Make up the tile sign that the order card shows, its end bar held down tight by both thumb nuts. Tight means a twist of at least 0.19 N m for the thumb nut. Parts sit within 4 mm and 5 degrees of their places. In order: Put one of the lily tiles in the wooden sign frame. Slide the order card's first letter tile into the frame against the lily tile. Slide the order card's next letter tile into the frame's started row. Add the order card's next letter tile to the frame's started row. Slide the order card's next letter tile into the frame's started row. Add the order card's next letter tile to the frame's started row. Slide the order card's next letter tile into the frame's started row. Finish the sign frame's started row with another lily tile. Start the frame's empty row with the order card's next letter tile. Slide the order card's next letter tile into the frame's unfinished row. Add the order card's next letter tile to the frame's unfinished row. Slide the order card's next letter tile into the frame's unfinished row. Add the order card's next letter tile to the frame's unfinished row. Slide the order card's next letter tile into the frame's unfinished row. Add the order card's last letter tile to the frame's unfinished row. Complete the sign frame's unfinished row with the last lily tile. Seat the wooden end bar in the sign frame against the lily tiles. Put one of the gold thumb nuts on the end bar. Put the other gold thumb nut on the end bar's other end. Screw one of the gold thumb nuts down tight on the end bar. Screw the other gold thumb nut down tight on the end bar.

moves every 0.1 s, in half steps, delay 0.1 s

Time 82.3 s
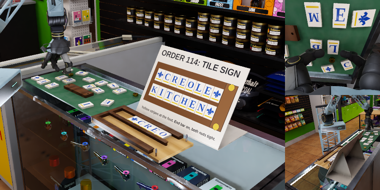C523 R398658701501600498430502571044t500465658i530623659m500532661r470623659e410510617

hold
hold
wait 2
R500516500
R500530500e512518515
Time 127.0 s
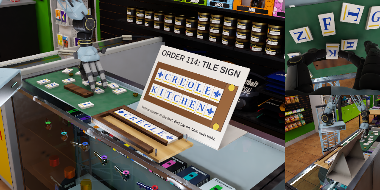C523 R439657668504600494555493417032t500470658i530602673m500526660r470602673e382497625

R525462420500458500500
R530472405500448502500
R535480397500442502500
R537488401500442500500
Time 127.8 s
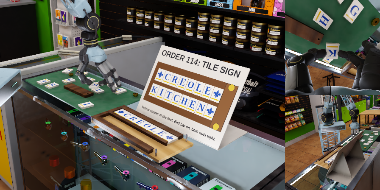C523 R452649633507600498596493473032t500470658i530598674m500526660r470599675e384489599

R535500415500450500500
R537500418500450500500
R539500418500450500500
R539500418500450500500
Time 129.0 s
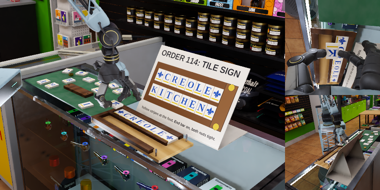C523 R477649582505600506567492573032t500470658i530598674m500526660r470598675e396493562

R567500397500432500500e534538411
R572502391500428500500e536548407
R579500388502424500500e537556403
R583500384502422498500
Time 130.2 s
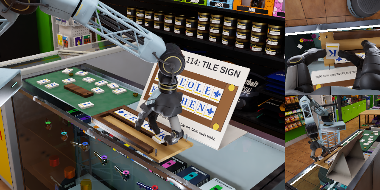C523 R519653523494600508440490579032t500470658i530597675m500526660r470597675e419530514

R511514491498492498500
hold
R500500500
hold
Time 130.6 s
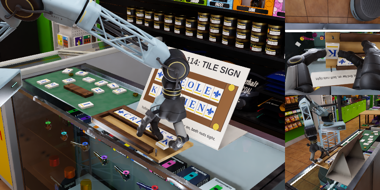C523 R522656521494600507435491575032t500470658i530597675m500526660r470597675e422535513

hold
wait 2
R502520498506500505500
R502540498511500509500i500502499r500501499
R502548496511500509500t500503500i500503498m500495498r500503499
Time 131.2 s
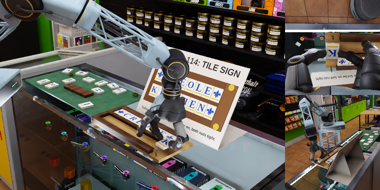C523 R521658521493599509435489575032t500470658i530597675m500526660r470597675e424539511

R500532500i500505498r500504498
R495516506t500502499i500504498m500496498r500504498
R491514509i500503498r500503498
R486510517t500502500i500502499r500502499
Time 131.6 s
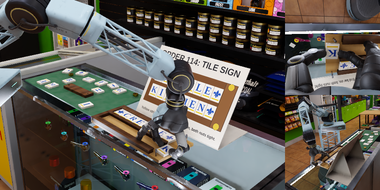C523 R522663521489599513436483575032t500470658i530603672m500526660r470603672e426543509

R480508522i500501499r500501499
R484506518i500501500r500501500
hold
hold
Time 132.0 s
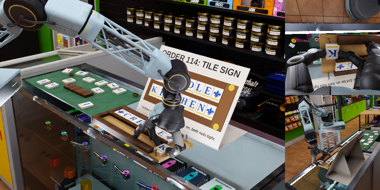C523 R519663524490599513436483575032t500470658i530606670m500526660r470606670e424540510

R495504506t500502500i500499500m500497499r500499500
R493502509500500500500t500501500i500499500m500499499
R489500513500500502500t500499500m500501500r500500499
R484498516r500501500
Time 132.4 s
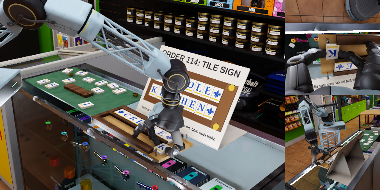C523 R518663525489599513436483575032t500470657i530607670m500526660r470607670e424540510

R477498528500500500500t500498500i500501500m500501500
R468498539t500498500m500502500
R459498546t500496500m500504500
R456498550t500494501m500504500r500499500
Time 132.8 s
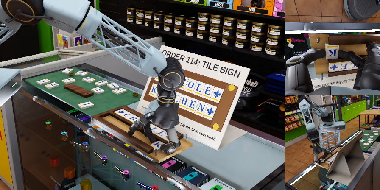C523 R514663530489599513436483575035t500469657i530608670m500527660r470608670e422536511

R463498540t500496500
R475500527t500497500m500502500
R487500513t500499500
hold
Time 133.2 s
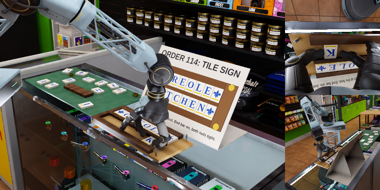C523 R507663538489599513436483575044t500464657i530608670m500531660r470607670e419530514

hold
Rt500501500
hold
R500492500
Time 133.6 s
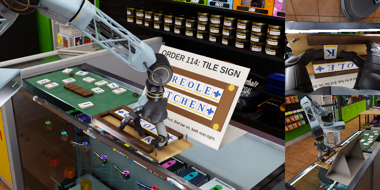C523 R507663539489599513436483575045t500463658i530608670m500532660r470607670e419530514

R500478500
R497464506i500502499r500502499
R488456515t500501500i500509494m500501500r500510494
R477454530i500512491r500513491
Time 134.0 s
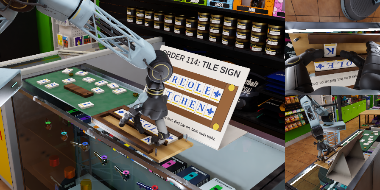C523 R506658539489599513436483575044t500464658i530609669m500532660r470608669e416527515

R461456546498502500500i500512491r500512491
R445464566498504500500i500509493r500508493
R428474585498504498500r500505496
R419484598498504498500i500502498r500503497
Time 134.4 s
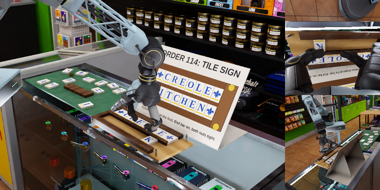C523 R499651548490599512437484576044t500465658i530622659m500532660r470621660e411518520

R410492607496504498500
R407498613496504500500i500501499r500501499
R405498612498506500500i500503497
R406498611498506500500
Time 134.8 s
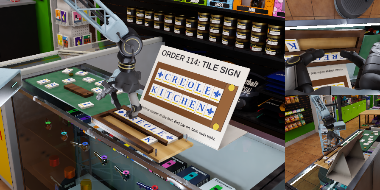C523 R482649569492599510439488578044t500465658i530622660m500533660r470624657e404506532

R406498611498506498500
R405502612498504498500
R408504611498504498500
R415512601498504500500
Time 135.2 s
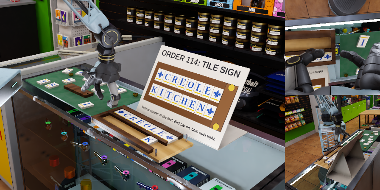C523 R463649592495600508442490581044t500465658i530622659m500533660r470625657e397497546

R424520592498504500500
R436528576498504500500
R449532559
R463530542500502500500
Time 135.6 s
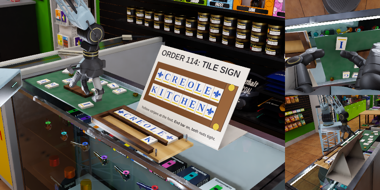C523 R448653611496600506444493583044t500465658i530622659m500533660r470625657e395493559

R479526526
R489516513i500504496
hold
hold
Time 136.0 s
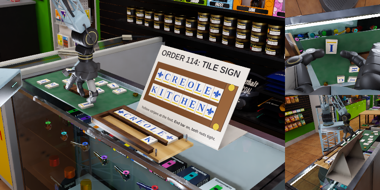C523 R442658617496600506445493583044t500465658i530622659m500533660r470625657e398494565

R500500500
hold
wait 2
R500518498
R498534496
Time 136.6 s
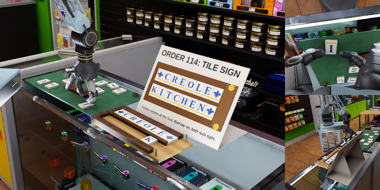C523 R442658617496600506445493583044t500465658i530622659m500533660r470625657e399494564

R498538496
R500524496
hold
R500502500
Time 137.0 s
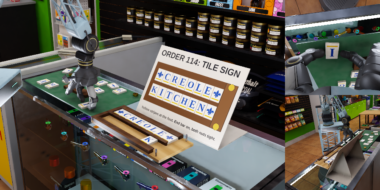C523 R442664616496600506445493583044t500465658i530622659m500533660r470625657e404497566

hold
Rt500505500i500503498m500496500
Rt500507500m500495500
Rm500495500
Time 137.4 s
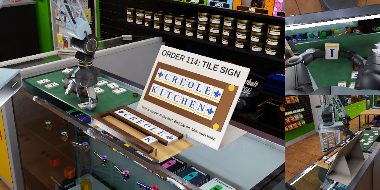C523 R442665616496600506445493583041t500467658i530623658m500531660r470625657e404497566

Rt500504500m500495500
Rt500503500m500495500
Rt500499500i500499501m500498499r500499501
Rt500500499i500494505m500497498r500494505
Rt500502499i500493506m500495498r500493506
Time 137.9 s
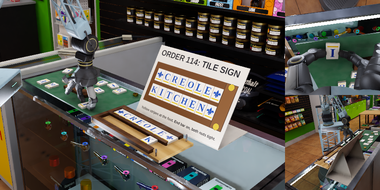C523 R442664616496600506445493583033t500470658i530624657m500527660r470624657e404497566

Ri500492506m500496499r500492506
Ri500492506r500492506
Ri500492506r500492506
Ri500493505
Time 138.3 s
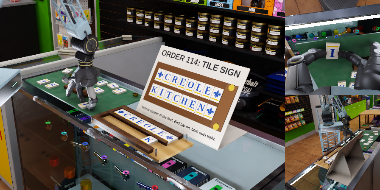C523 R442664616496600506445492583032t500471658i530614665m500526660r470619661e404497565

Rr500493505
R500500498t500503499i500497502m500495499r500492506
R500488498i500495503m500495498
R500472498t500504499i500494504m500494498
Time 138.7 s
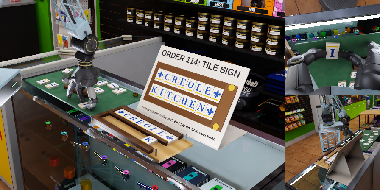C523 R442664616496600507445492583032t500471658i530609669m500526660r470617663e404497565

R507458493i500494504r500492505
R516452484i500495503r500492505
R530452465t500504498r500492505
R544458446500498500500r500492505
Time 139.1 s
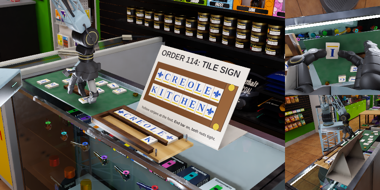C523 R445655613496600506445493583032t500471658i530601674m500526661r470606671e396493561

R560468428500496500500i500498500r500492504
R574478415
R583486404500496502500i500497501
R587490399
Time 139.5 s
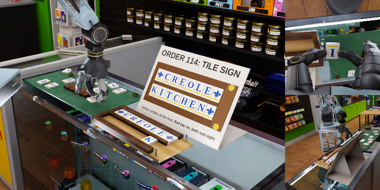C523 R456650599496600506443493582032t500471658i530599674m500526661r470598675e394493554

R590496395500496500500
R590498395500496500500
R590500395500496500500
R590500395500496500500
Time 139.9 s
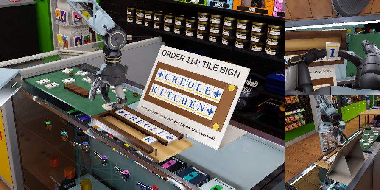C523 R474648578495600507441491580032t500471658i530597675m500526661r470598675e399500541

R590502395500496498500e531546439
R590500395498496498500e533548441
R590500395498496498500e534550447
R590500397
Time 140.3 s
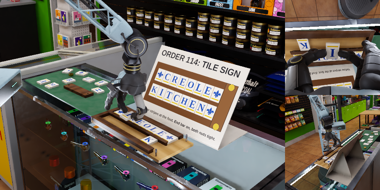C523 R492648556494600507438491578032t500471658i530597675m500526661r470598675e406509528

R587502399500496500500
R585502399
R578508408498496498500
R571516421498496498500
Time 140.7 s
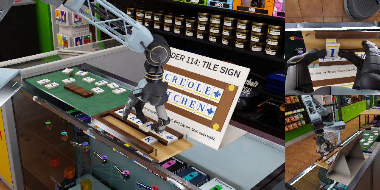C523 R510649535494600507437490577032t500471658i530597675m500526661r470598675e413521518

R555524440
R543530454
R525528471
R514522483
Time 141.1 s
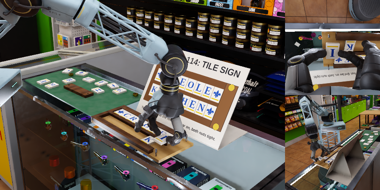C523 R520654523494600507435490576032t500471658i530597675m500526661r470598675e420532513

hold
R502504498
hold
hold
hold
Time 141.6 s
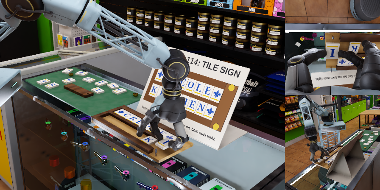C523 R522656521494600507435491576032t500471658i530597675m500526661r470598675e422535513

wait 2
R502520498506500505500t500503499i500501500
R502538496511500509500i500502499m500495498r500502499
R502546496i500503498r500503498
R500532500504500502500i500504498r500505498
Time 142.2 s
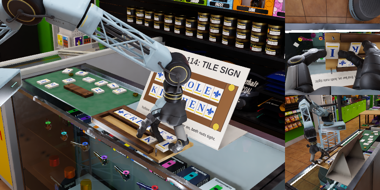C523 R522660521491599510436487575032t500471658i530598675m500526661r470598675e424539511

R495514508i500504498r500504498
R493512509i500503499r500503499
R486510515t500502499i500502499
R480508522r500501499
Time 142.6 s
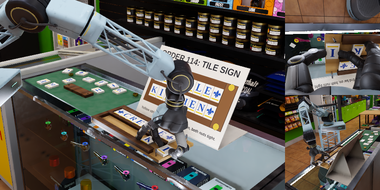C523 R522663521490599513436484575032t500471658i530605671m500526661r470605671e425542510

R484506518
Ri500501500r500501500
R498506504498500500500
hold
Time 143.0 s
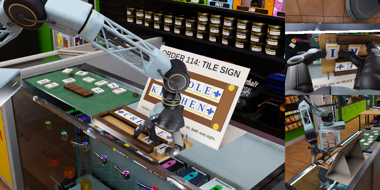C523 R519663524490599513436484575032t500471657i530607670m500526661r470607670e424540510

R498504502i500500499r500499500
R498504504t500501500m500498499r500500499
R495502506500500500500t500501500i500501500m500500501r500500499
R491498511t500499500i500498501m500501500r500499501
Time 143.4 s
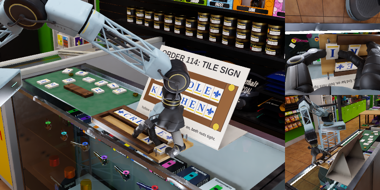C523 R519664524489599512436484575032t500471657i530609669m500526661r470609669e424540510

R488496515502500502500i500499501r500501500
R482496522t500498500m500502500r500500501
R472498531t500498500m500502500
R461498542t500495500i500501499m500506500r500501500
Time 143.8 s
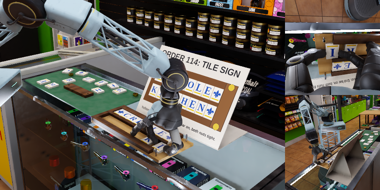C523 R517663527489598513436482575034t500470657i530608669m500527661r470610669e424539511

R454498549t500494501i500508494r500507494
R459500546t500494501i500512491r500509493
R470500535i500512491m500502499r500506495
R482500520i500509493m500500499r500506495
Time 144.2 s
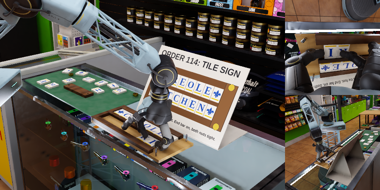C523 R509663536489599513436483575045t500464658i530615665m500532661r470613667e420532513

hold
R498500502r500506495
Rt500501500i500501499
Rr500505496
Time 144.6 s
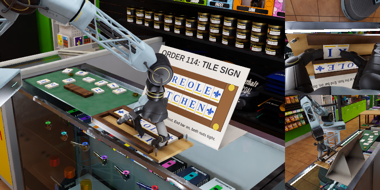C523 R507663539489598513436483575047t500462658i530624658m500533660r470614666e419530514

R500498500r500505496
R500486500t500502500r500505496
R500472502r500505496
R497458510r500505496
R493452523t500502500r500505496
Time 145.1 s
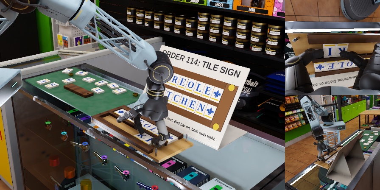C523 R507660539488598513436482575046t500463658i530624657m500533660r470618663e418529514

R487454547r500505495
R479458568
R472470592500504500500r500504496
R466480607500508500500r500503497
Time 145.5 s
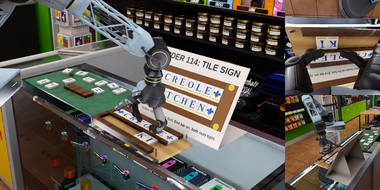C523 R504651547489598513436483575044t500465658i530624657m500532660r470621661e415522519

R463490623500518500500r500503497
R460496630498530500500
R457498634498542498500r500503497
R457498634498550498500r500503497
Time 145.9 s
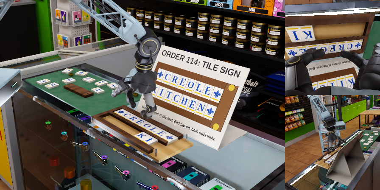C523 R497649571491599514446484582044t500465658i530624657m500532660r470619662e414514531

R458498630496556498500r500503497
R460498628496558500500r500503497
R461498620496556500500
R464500611498554500500
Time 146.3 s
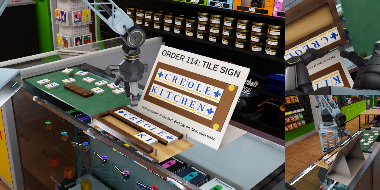C523 R489649598497599513480487597044t500465658i530624657m500532660r470617664e411505550

R469500605498550500500
R469500601498548500500r500506495
R471498597496546500500
R470498595496546500500
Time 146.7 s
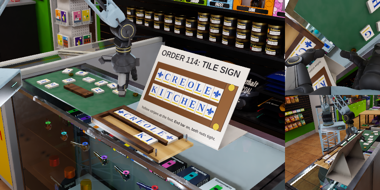C523 R483649620501599511516489598044t500465658i530624657m500532660r470616664e409501568

R470498595498546500500r500505496
R469500597498546500500r500505496
R472502596498544502500r500505496
R471504597498544502500r500504496
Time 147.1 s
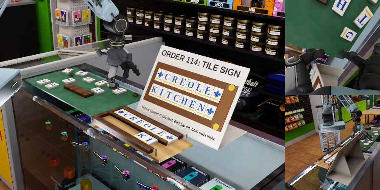C523 R477649639504600508547491588044t500465658i530624657m500532660r470621661e406499584

R472510596498544502500
R471516597498546502500r500503497
R470524593498546502500
R477530580498538500500
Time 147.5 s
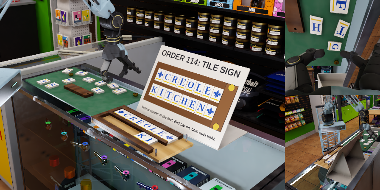C523 R471650659505600505573493568044t500465658i530624657m500532660r470621660e405501601

R481532560498528500500r500504496
R488528537500518500500
R494520519500510500500
R497510508r500503497
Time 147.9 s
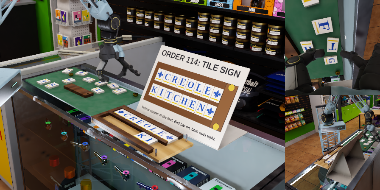C523 R467657672504600502586495551044t500465658i530624657m500532660r470622659e405505613

hold
R500500500r500503497
hold
hold
R500518500r500503497
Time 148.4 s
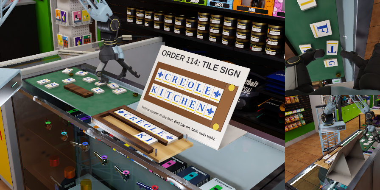C523 R467658673505600502587495550044t500465658i530624657m500532660r470621660e406506615

R500534500
R498536500
R498524500r500503497
R498510498
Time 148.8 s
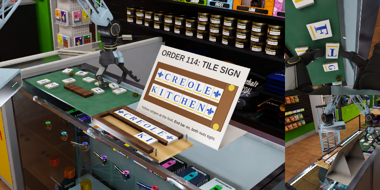C523 R467664673504600502587495550044t500465658i530624657m500532660r470620661e408508616

Rr500503497
Rr500503497
Rt500503500m500498500r500506495
Rt500507500m500495500
